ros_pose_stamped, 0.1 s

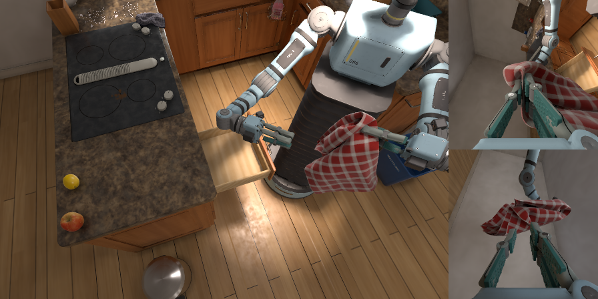R 494 -150 1262, 3 99 16, -13 -15 98, 26. L 472 28 1426, -14 -96 -24, -31 27 -91, 3. Camera 923 -159 1970, -39 -20 -90, -45 89 0
right_pose: {position: {x: 0.4941, y: -0.1498, z: 1.2617}, orientation: {x: -0.031, y: 0.649, z: 0.758, w: 0.058}}
right_gripper: {position: 0.0260}
left_pose: {position: {x: 0.4721, y: 0.0281, z: 1.4258}, orientation: {x: 0.081, y: -0.784, z: 0.597, w: 0.150}}
left_gripper: {position: 0.0034}

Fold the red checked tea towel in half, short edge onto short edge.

right_pose: {position: {x: 0.4950, y: -0.1463, z: 1.2645}, orientation: {x: 0.018, y: 0.659, z: 0.752, w: -0.004}}
left_pose: {position: {x: 0.4720, y: 0.0284, z: 1.4260}, orientation: {x: 0.080, y: -0.784, z: 0.597, w: 0.149}}
left_gripper: {position: 0.0000}
